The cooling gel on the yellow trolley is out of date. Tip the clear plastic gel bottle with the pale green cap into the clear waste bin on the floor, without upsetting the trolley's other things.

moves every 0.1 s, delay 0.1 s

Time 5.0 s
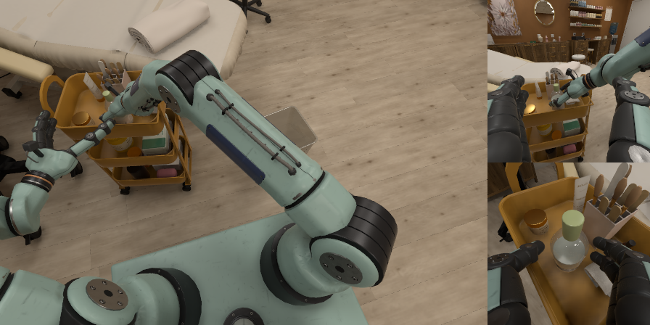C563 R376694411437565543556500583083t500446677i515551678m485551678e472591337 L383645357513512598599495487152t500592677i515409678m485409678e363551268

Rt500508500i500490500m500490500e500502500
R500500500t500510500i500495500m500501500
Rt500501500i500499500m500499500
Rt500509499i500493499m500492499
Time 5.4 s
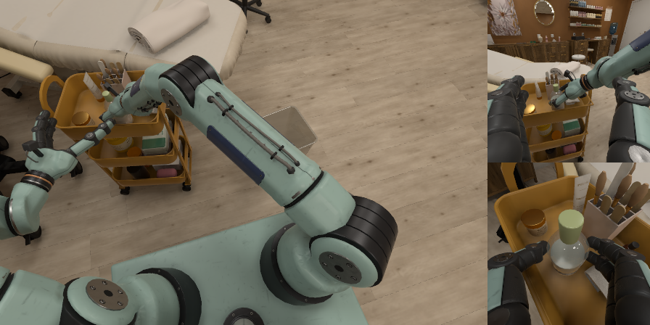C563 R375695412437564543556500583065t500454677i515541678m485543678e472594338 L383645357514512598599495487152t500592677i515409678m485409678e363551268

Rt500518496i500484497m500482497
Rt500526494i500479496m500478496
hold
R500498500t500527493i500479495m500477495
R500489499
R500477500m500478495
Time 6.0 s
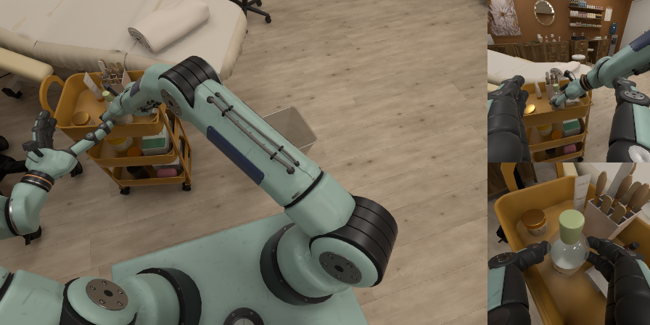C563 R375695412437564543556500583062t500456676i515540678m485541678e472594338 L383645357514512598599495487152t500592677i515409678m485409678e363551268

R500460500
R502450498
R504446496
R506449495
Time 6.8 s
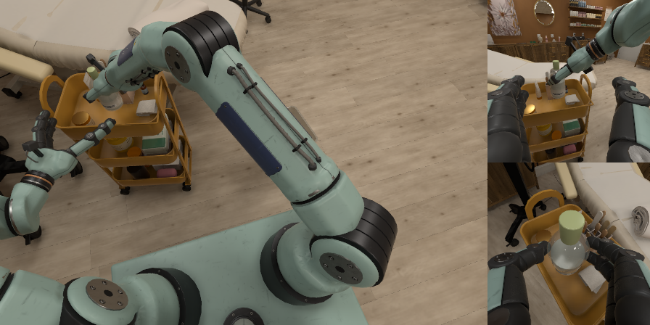C563 R377665410437564543557500582062t500456676i515540678m485541678e480570336 L383645357514512598599495487152t500592677i515409678m485409678e363551268

hold
hold
R508491503
R518484507
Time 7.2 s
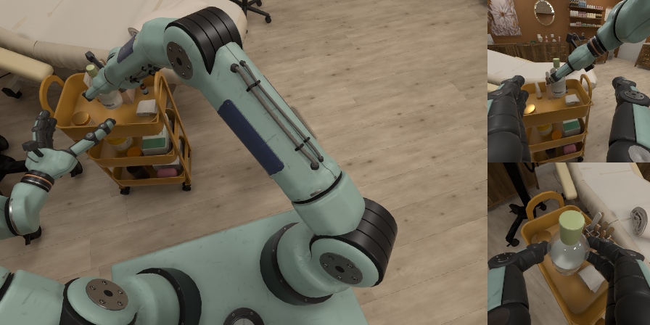C563 R378663410437564543556500583062t500456676i515540678m485541678e481569336 L383645357514512598599495487152t500592677i515409678m485409678e363551268

R529474513499502500500
R535470515497503499500
R539467517496505499500
R541467518495507498500
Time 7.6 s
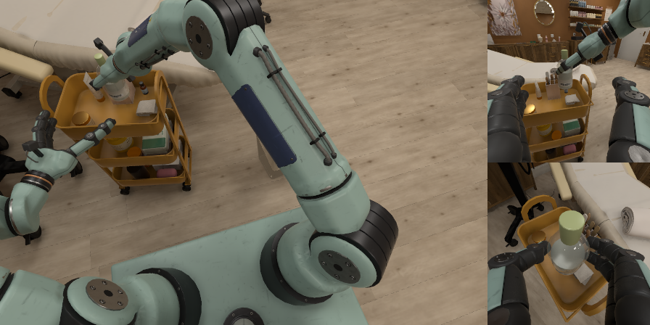C563 R389654414438565544559501581062t500456676i515540678m485541678e492561339 L383645357514512598599495487152t500592677i515409678m485409678e363551268

R543468517494508498500
R545471516494509498500
R548477515493509497500
R550481514493510497500
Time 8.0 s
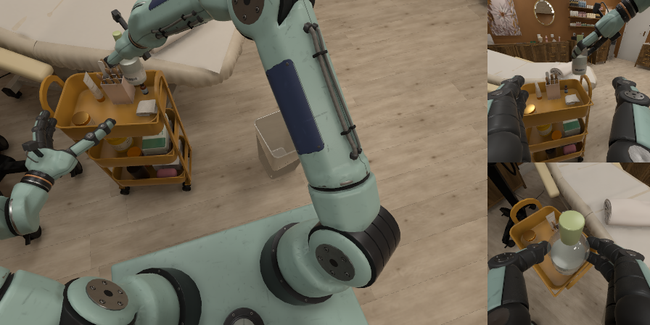C563 R407642422445570546568505573062t500456676i515540678m485541678e509552342 L383645357514512598599495487152t500592677i515409678m485409678e363551268

R552486513493511497500e535489503
R553490511492512497500e534492504
R554495510492512497500e530492502
R554499509492512497500e528494502
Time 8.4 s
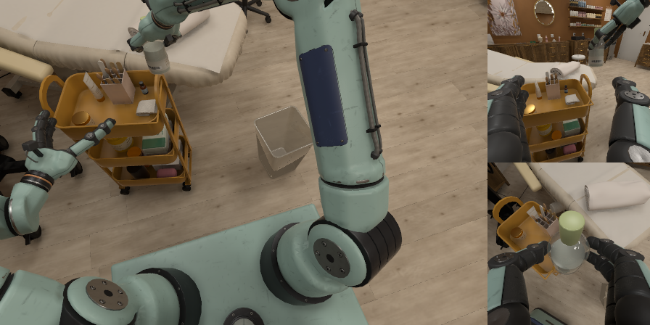C563 R429636427456577546579509561062t500456676i515540678m485541678e523547344 L383645357514512598599495487152t500592677i515409678m485409678e363551268

R554504507491512496500e527497503
R554506507491513496500
R554507507491513497500
R553509506491513497500e524502504
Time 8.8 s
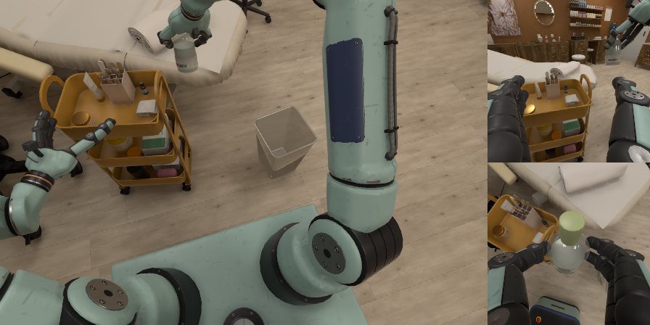C563 R453638430467584543589512544062t500456676i515540678m485541678e535545344 L383645357514512598599495487152t500592677i515409678m485409678e363551268

R553509506491513496500e524504505
R554509506491513496500e524506506
R553508506492513496500e523506505
R553508506492512497500e524509506
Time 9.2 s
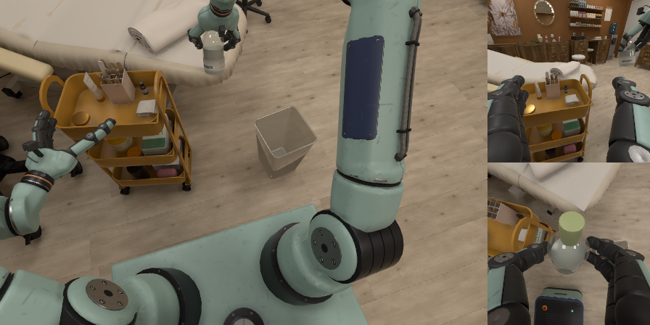C563 R476642433479591537596512524062t500456676i515540678m485541678e545546345 L383645357514512598599495487152t500592677i515409678m485409678e363551268

R553508506491512497500e523509506
R554509507492512497500e523511507
R553509507492512497500e522512507
R553510507492511497500e523515508
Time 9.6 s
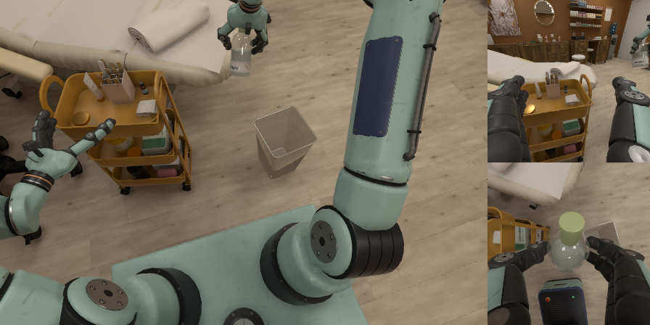C563 R499646435489595529599510505062t500456676i515540678m485541678e556550348 L383645357514512598599495487152t500592677i515409678m485409678e363551268

R553510507493510497500e522515507
R553511507494510497500e522517507
R552511508494509497500e521519507
R552512508494508498500e522521508
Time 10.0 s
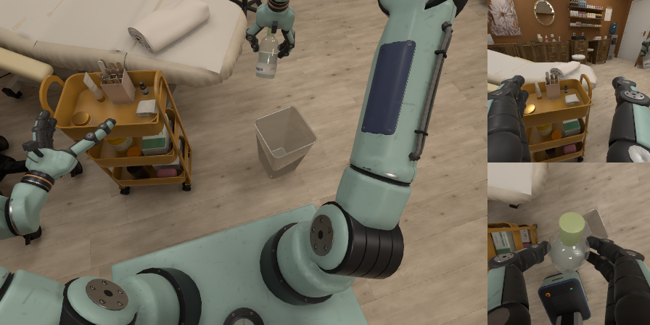C563 R523651438497598520599505488062t500456676i515539678m485541678e566556350 L383645357514512598599495487152t500592677i515409678m485409678e363551268

R550513508495508498500e519520507
R546512508496507498500e517520506
R535509506497504499500e516519506
R524506504498503499500
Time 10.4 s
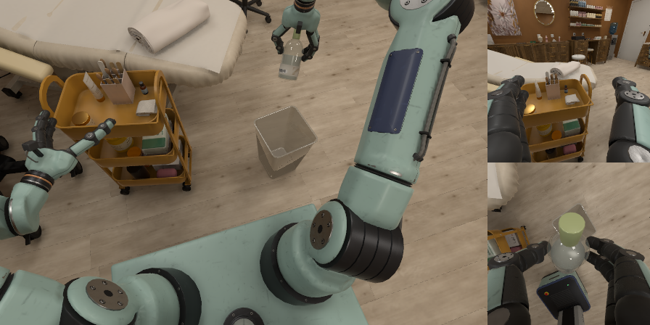C563 R544657441502599512597501477062t500456676i515539678m485541678e575565353 L383645357514512598599495487152t500592677i515409678m485409678e363550268

R512502502
hold
R500498500
hold
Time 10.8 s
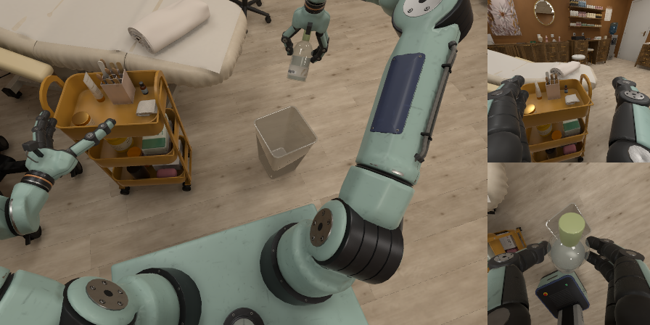C563 R551660443503599510597500474062t500456676i515539678m485541678e578569354 L383645357514512598599495487152t500592677i515409678m485409678e363551268

hold
R499500499 L500502500
R499504499e499505500 L500505500e500505500
R500508500e499510500 L500509500e501509499
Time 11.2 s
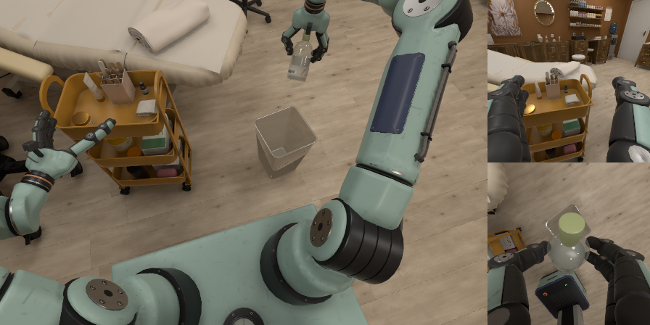C563 R551660443503599511597500474062t500456676i515539678m485541678e578569354 L383645357514512598599495487152t500592677i515409678m485409678e363551268

R500511500e500514500 L500512499e501513499
R500513500e500516500 L500515499e501516499
R500518499e500520500 L500520500e500520500
R500521499e500522500 L500523500e499523501
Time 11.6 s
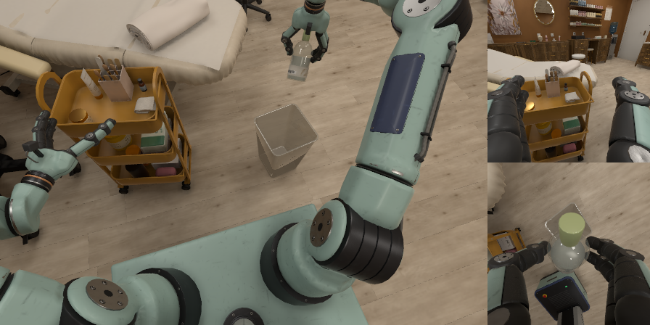C563 R551660443503599510597500474062t500456676i515539678m485541678e577569354 L383645357514512598599495487152t500592677i515409678m485409678e363551268

R500524500e500523501 L500525500e497525502
R500523500e500522501 L499524499e497524502
R500520500e500520500 L500521500e499521501
R500517499e500519500 L500520500e500520500
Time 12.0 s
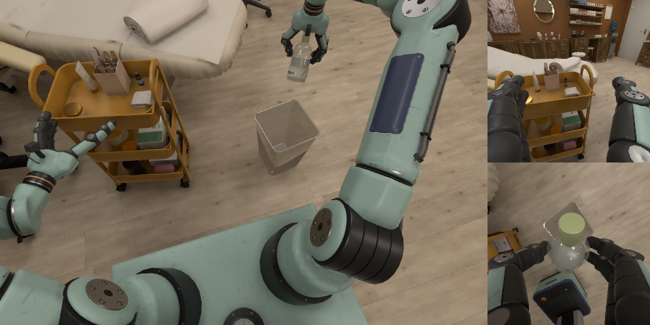C563 R551661443503599510597500474062t500456676i515539678m485541678e578570354 L382647357513512598599495487152t500592677i515409678m485409678e362552269

R500517499e499519500 L500520499e500520500
R500518500e499520500 L500521499e500520500
R500519500e500521500 L501521500e500521500
R500518499e500521500 L500520500e501520500
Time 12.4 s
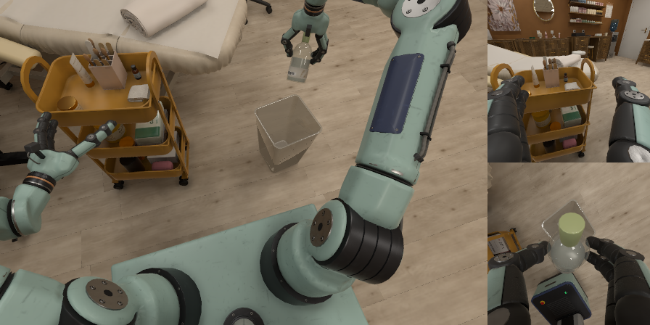C563 R551661443503599510597500474062t500456676i515539678m485541678e578569354 L382647357514512598599495487152t500592677i515409678m485409678e362552269

R500519499e500521500 L500520500e500520500
R499518500e499520500 L500520499e500520500
R500520500e499521500 L500521500e499521500
R500519500e500520500 L500521500e500521500
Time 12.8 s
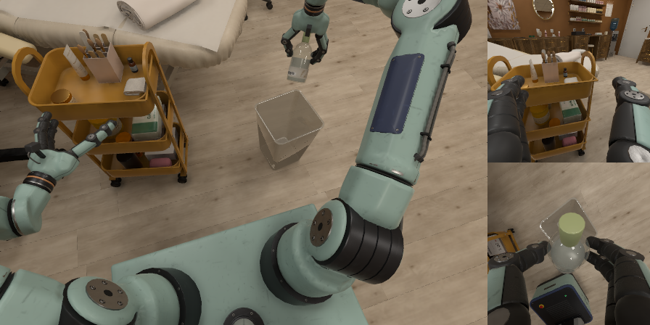C563 R551661443503599510597500474062t500456676i515539678m485541678e578570354 L383647357513512598599495487152t500592677i515409678m485409678e362552269

R500518499e500520500 L500520500e500520500
R500517499e500520500 L500519499e501519499
R500519500e500521500 L500521499e500521500
R500519500e499521500 L500521500e500521500
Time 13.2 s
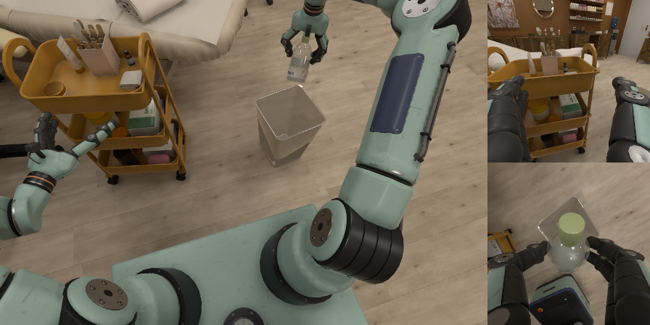C563 R551661443503599510597500474062t500456676i515539678m485541678e578569354 L383647357514512598599495487152t500592677i515409678m485409678e362552269

R500520500e499521500 L500521500e500521500
R500518499e500520500 L500520500e501520499
R500519499e500521500 L500521500e500521500
R500519500e500521500 L500521500e500521500
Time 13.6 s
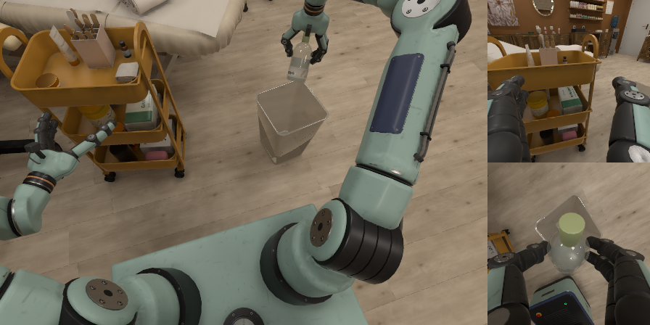C563 R551661443503599510597500474062t500456676i515539678m485541678e578569354 L383647357514512598599495487152t500592677i515409678m485409678e362552269

R500520500e499521501 L500521499e500521500
R500519500e499521500 L500521499e500521500
R499519499e500521500 L500520500e500521500
R500518499e500520500 L500519500e500520500
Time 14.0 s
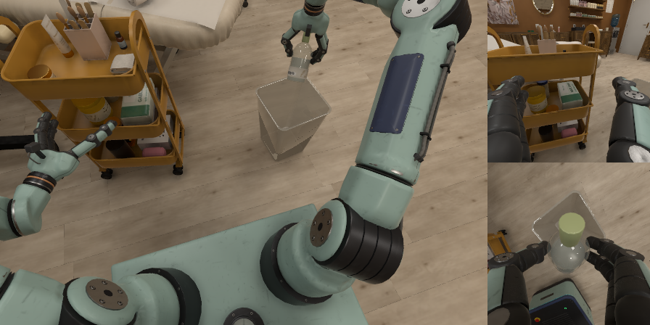C563 R551661443503599510597500474062t500456676i515539678m485541678e578569354 L383647357513512598599495487152t500592677i515409678m485409678e362552269

R500518500e500520500 L499520500e500520500
R500518500e499520500 L500521500e500521500
R500519500e499521500 L500521500e500521500
R500519500e500521500 L500521499e500521500
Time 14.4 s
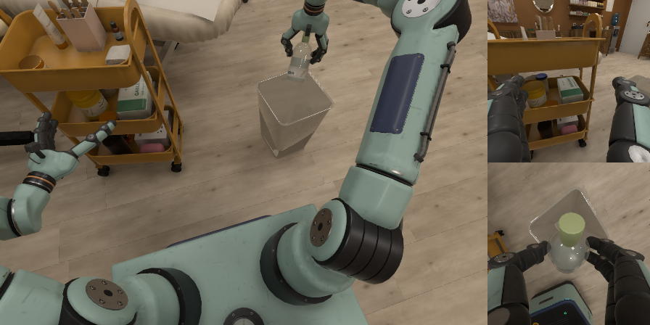C563 R551661443503599510597500474062t500456676i515539678m485541678e578569354 L383647357514512598599495487152t500592677i515409678m485409678e362552269

R500519500e500521500 L500520499e500520500
R500518499e500520500 L500519500e501519499
R500514499e499518499 L500516500e503516498
R500511499e499516499 L500513500e504513497
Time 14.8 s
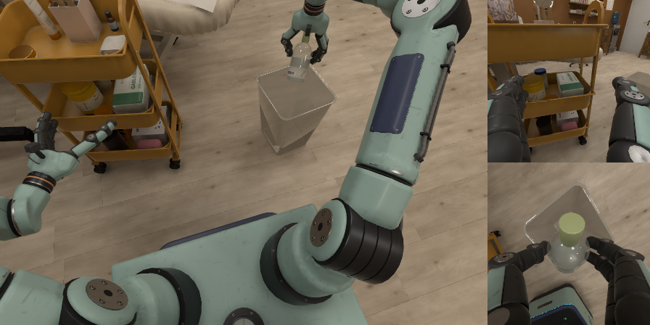C563 R551661443503599510597500474062t500456676i515539678m485541678e578570354 L383647357514512598599495487152t500592677i515409678m485409678e362552269

R500507500e499512500 L500508500e502509498
R500504500 L500504500e500505500
hold
hold
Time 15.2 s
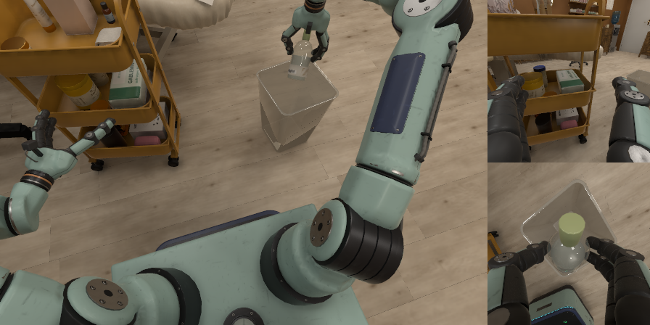C563 R551659443503599510597500474062t500456676i515539678m485541678e578569354 L383645357514512598599495487152t500592677i515409678m485409678e363550268

hold
hold
R500509501
R499521502
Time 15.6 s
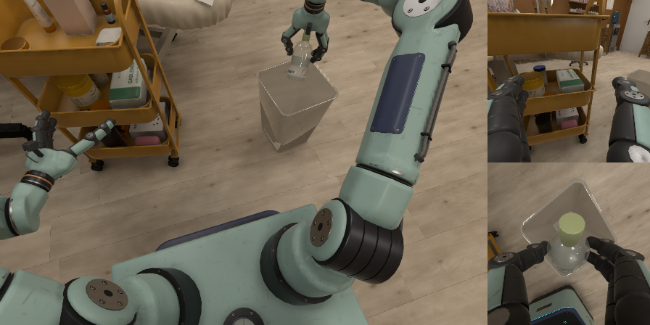C563 R551660443503599511597500474062t500456676i515539678m485541678e578569354 L383645357514512598599495487152t500592677i515409678m485409678e363551268

R500535503 L500501500
R500543504
R500550505
R499551504
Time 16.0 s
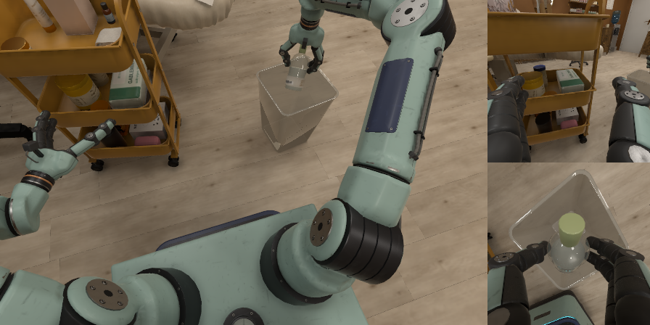C563 R551677444503599510597500474062t500456676i515539678m485541678e577577358 L383645357513512598599495487152t500592677i515409678m485409678e363551268

R499551504500500500500
R500551503
R500552502500500500500
R500551501
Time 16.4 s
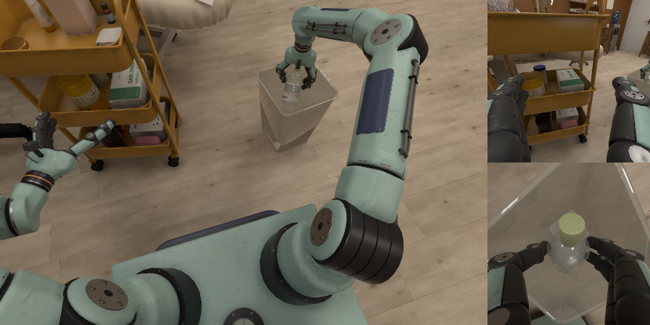C563 R550700446503600509597500474062t500456676i515539678m485541678e576591363 L383645357513512598599495487152t500592677i515409678m485409678e363551268

R500551501
R501552500
R501552500
R500552500
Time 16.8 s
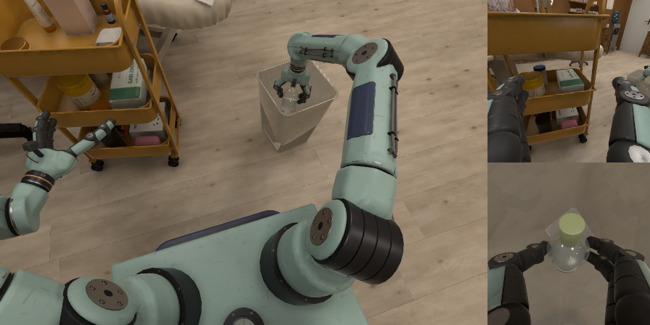C563 R551723446503600509597500474062t500456676i515539678m485541678e573607366 L383645357513512598599495487152t500592677i515409678m485409678e363551268

R500551500
R500551500
R501549500
R500545500
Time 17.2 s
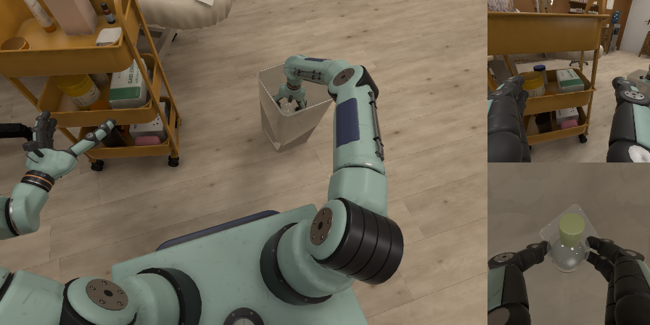C563 R550746446503600509597500474062t500456676i515539678m485541678e568627367 L383645357513512598599495487152t500592677i515409678m485409678e363551268

R500534501
R500524501
R501516501
R500512500
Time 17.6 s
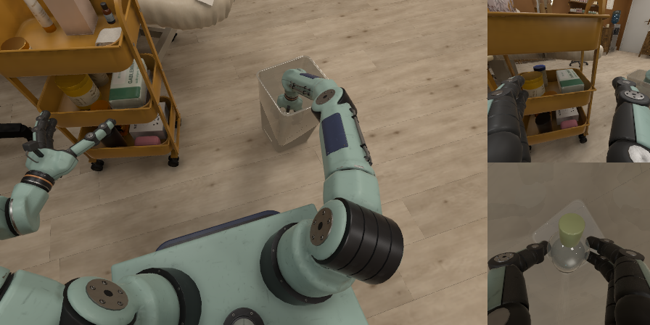C563 R551760446503600509597500474062t500456676i515539678m485541678e561643365 L383645357513512598599495487152t500592677i515409678m485409678e363551268

R500506501
hold
hold
hold
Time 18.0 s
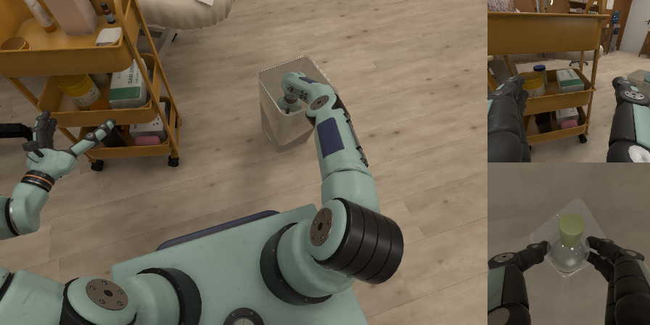C563 R551763446503599510597500474062t500456676i515539678m485541678e557648364 L383645357514512598599495487152t500592677i515409678m485409678e363551268

R500501500t500520496i500484497m500483497
R500501500t500507499i500495499m500494499
Rt500499500i500501500m500501500
hold
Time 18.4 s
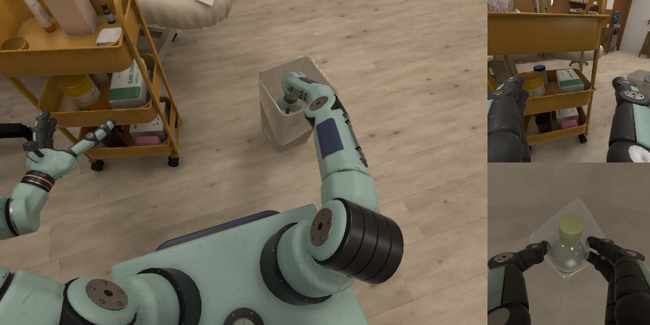C563 R551763446503599510597500474064t500455676i515541678m485542678e557649364 L383645357514512598599495487152t500592677i515409678m485409678e363551268

Rm500501500
R499499499t500499500i500501500
R499490500t500497500i500503500m500503500
R500477500t500493500i500509500m500507500
R501461500t500489500i500513500m500510500
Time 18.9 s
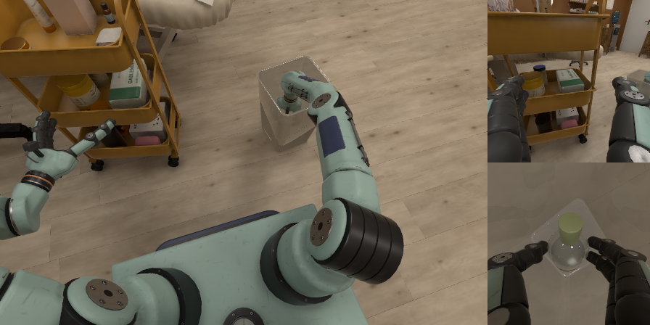C563 R550761446503599510597500474070t500452676i515544678m485544678e558646364 L383645357514512598599495487152t500592677i515409678m485409678e363551268

R501452500t500489500i500514500m500511500
R501447500t500494500i500508500
R500445500t500499500i500503500
R500444500e511452501
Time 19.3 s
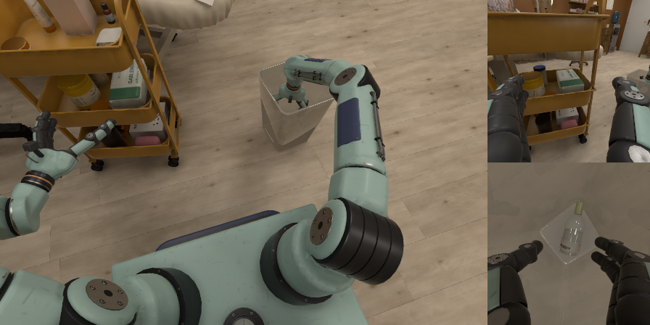C563 R551740446503599510597499474093t500441676i515557678m485556678e569626367 L383645357514512598599495487152t500592677i515409678m485409678e363551268

R499444500
R499444500
R500445500
R500445500
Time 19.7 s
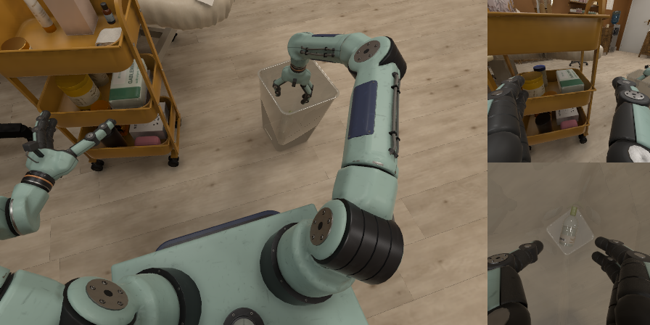C563 R551716446503599511597500474092t500442676i515557678m485556678e574606366 L383645357514512598599495487152t500592677i515409678m485409678e363551268

R499444499
R500444498
R500444498
R500445497
